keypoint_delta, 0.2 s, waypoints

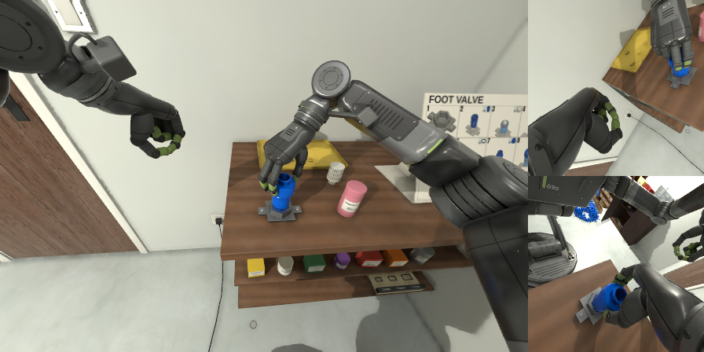R 55 263 314, 0 100 0, -83 0 -56, 50, tips 15 14 124, 24 80 125, 6 80 125, -10 42 57, -21 41 51. L -183 187 303, 0 100 0, -38 0 -92, 0, tips 17 -40 106, 19 -50 107, 7 -44 67, -10 -42 59, -21 -41 54. Base. Head -8 22. Camera 1200, 2 61 79, 100 -4 0

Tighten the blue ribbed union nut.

R501501500491500485508500515t501521497i499490499m500489498r500499500l501499501 L500500500t500497498i500502499m500500500r500501500l500500500 B500500500
